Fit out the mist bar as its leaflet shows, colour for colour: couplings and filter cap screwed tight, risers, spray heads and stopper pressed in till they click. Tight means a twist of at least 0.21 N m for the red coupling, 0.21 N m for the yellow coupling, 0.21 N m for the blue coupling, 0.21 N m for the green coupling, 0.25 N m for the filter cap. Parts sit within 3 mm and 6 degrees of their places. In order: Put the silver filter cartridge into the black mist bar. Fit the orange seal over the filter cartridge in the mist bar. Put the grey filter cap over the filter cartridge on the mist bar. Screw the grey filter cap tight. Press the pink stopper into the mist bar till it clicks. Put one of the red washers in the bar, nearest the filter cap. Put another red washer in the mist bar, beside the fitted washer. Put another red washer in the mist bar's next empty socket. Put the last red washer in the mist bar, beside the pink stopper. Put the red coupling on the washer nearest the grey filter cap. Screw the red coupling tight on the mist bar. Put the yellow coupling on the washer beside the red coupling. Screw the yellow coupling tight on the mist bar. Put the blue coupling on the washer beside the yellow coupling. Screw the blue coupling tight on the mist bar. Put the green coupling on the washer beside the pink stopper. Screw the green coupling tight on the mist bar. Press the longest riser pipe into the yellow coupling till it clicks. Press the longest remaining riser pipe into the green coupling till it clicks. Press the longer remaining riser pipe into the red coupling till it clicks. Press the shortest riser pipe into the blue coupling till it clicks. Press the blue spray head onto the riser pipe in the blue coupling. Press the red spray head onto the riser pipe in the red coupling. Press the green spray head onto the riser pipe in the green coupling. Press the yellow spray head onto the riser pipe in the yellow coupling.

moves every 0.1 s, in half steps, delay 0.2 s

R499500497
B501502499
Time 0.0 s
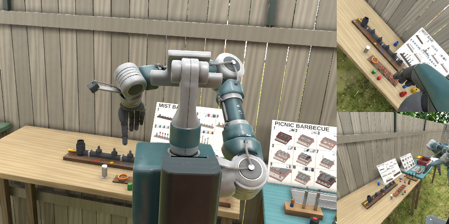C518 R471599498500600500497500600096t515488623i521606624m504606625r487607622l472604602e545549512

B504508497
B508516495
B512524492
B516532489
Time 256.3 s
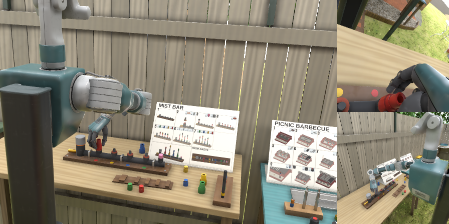C518 R424666628500600500432500427029t515524624i524568626m507569625r490540566l479539559e474597580

Ri500496500m499500500
Rt500511498i499496498m499496498r500500499
Rt502523494i499492497m499492496r500500497l500500498
Rt502523494i498489496m500489496
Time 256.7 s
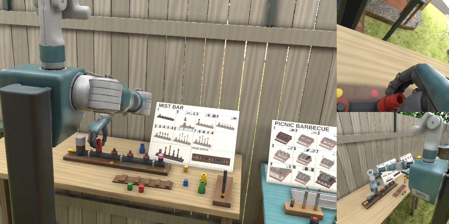C518 R423666628500600500432500427027t515523624i524564626m507566626r490540566l479539559e474597580

Rt501518495i498489497m500490496r500500497l501500497
Rt501518495i498488496m500489496r500500497
Rt501519494r500500497l501501498
Rt501520494r500500497l500500498
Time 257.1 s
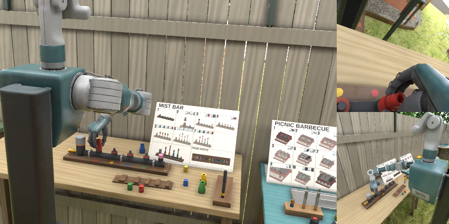C518 R424666628500600500432500427023t515526624i524564625m506566625r490540563l479539557e474597580

Rt501521494r500500497l500500498
Rl500500498
Rt502522493i498488496m499488495r500501497l500501498
R496500498500506500500t502523493l500501498
R496500498500514500500
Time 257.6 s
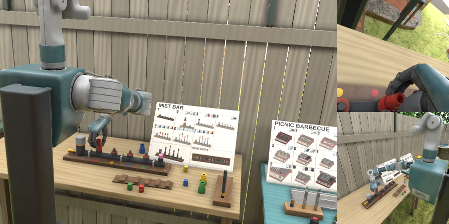C518 R424666628500600500432500427023t515526624i524564625m506565625r490540559l479540554e474597580

R496498498500522500500t502525492i498487496m500487495r499501499l500501499
R496498498500530500500t502527491i498486495l500501499
R496500498500536500500
R498500499500538500500r500501499
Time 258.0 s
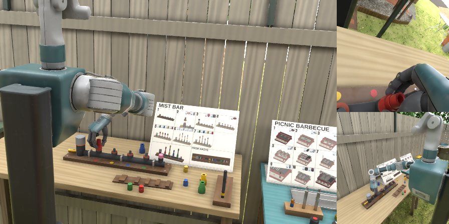C518 R424666628500600500424500435023t515526624i524563625m506565625r490541557l479541552e477597579

R498498499500540500500m499486494
R496498498500540500500e539500484
R496500498500540500500e537496485
R496498498500538500500
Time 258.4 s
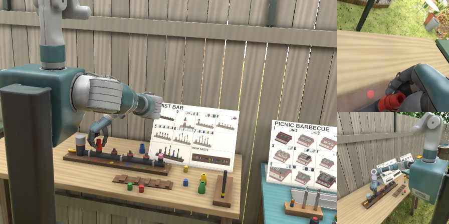C518 R424666628500600500409500459023t515526624i524563625m506565625r490542556l478542551e485599575

R496498498500538500500
R496498500502540501500
R496500498502540501500
R498500499500540500500
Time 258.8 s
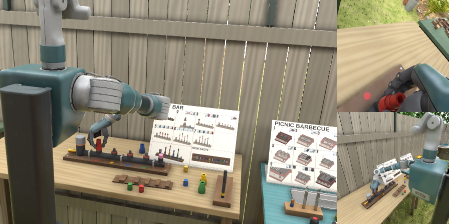C518 R423666628500600500401500485023t515526624i524563625m505565625r490542556l478542551e492598572

R497500501500538500500
R497500501500538500500e523486489
R497498501500540500500
R497498501500540500500
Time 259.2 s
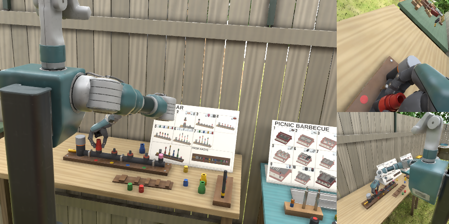C518 R423666628500600500401500513022t515526624i524563625m505565625r490542556l478542551e498598568

R497498501500540500500
R497498501502540501500
R497498501502540501500
R497498501500538500500t503528490m500487495r500501500
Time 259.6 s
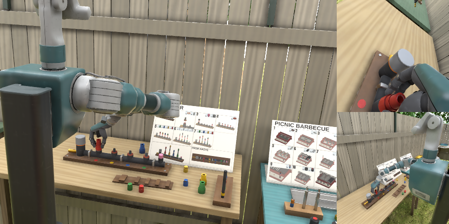C518 R423666628500600499409500541022t515526624i524563625m505565625r490542556l478542551e502594567

R497498501500540500500
R497498501501540498500
R497498501501540498500
R497498501500540500500
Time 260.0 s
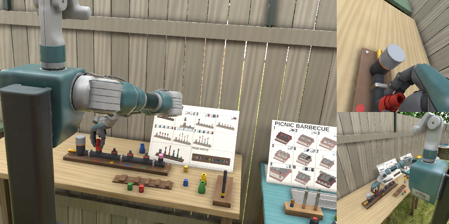C518 R423666628500600500424500565022t515526624i524563625m505565625r490543556l478542551e504593566

R498500499500540500500
R498500499500540500500
R497500501501540498500
R497500501501540498500e488520501
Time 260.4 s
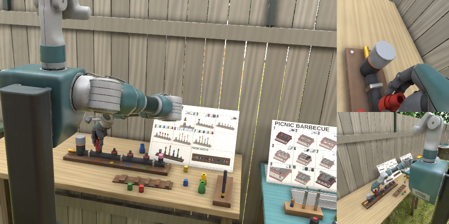C518 R423666628500600500445500583022t515526624i524563625m505565625r490543556l478542551e504597564

R497498501500540500500
R497500501500540500500
R497500501500540500500
R497500501499540497500
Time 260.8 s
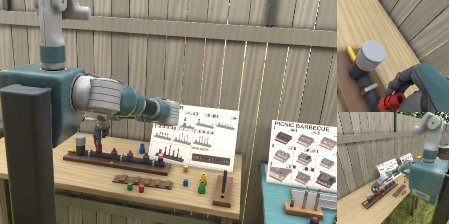C518 R423666628499600500470500595022t515526624i524562625m505565625r490543556l478542551e502601564

R498500499499540497500
R500500500501540498500e475514510
R500500500500540500500
R500500500498540499500
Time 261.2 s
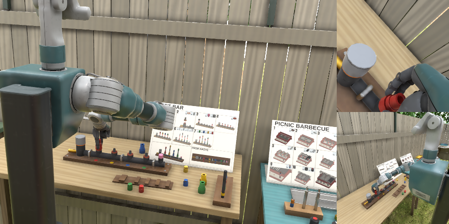C518 R423666628500600500498500600022t515526624i524562625m505565625r490543556l478542551e498606565

R498500499498540499500
R498498499499540497500
R498500499499540497500
R498500499501540498500
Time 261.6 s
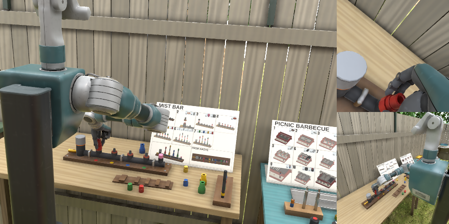C518 R423666629499600500526500596022t515526624i524562625m505565625r490543556l478542551e492609566

R500498500500540500500e465508512
R500500500498538499500
R498500499498534499500
R498498499499528497500
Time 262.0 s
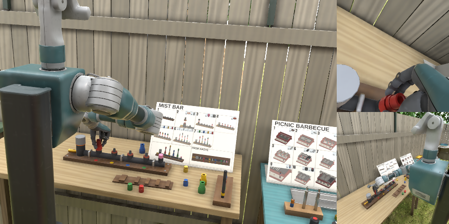C518 R423666629499600500552500585022t514526624i524562625m505565625r490543556l478542551e485613568

R498498499499520497500
R498498499498514499500
hold
hold
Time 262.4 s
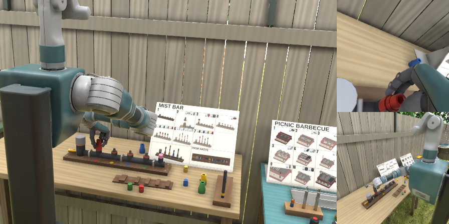C518 R423666629500600500567500575022t514526624i524562625m505565625r490543556l478542551e480614569

Rt503524492i498491497m500490496
Rt501509498i499496499m500496499
Rt500499500i500501500m500501500
Rt500499500i500501500m500501500
R499500497t500499500i500502500m500502500
R499500497t500499500i500502500m500502500
Rt501496500i500506500m500505500r500500501l500500501
Ri500507500r500499502l500499501
Rt501498500m501504500r500498506l501498505
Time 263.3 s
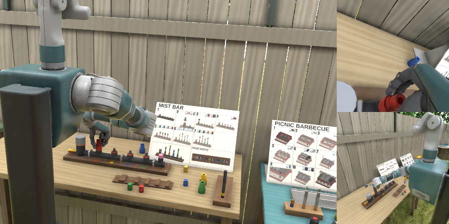C518 R423666629500600500568500573028t514523625i524564625m505567626r490543556l478542551e479615569

Rt501500500i500503500r500499504l500499503
Rt501501500i500502500l500499503
Rr500498503l501498503
Rt500501500r500498504l501498503
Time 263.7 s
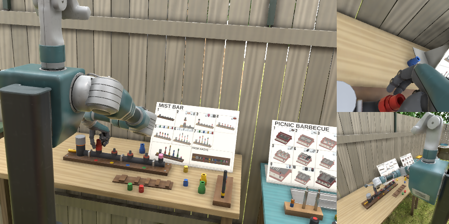C518 R424666629500600500568500573036t515520625i524571625m506572626r490541561l479540555e479615569

hold
Rr500500502l500500501
R496500498500498500500l500501501
R498498495500488500500r500501501
R499498493501474498500l500501501
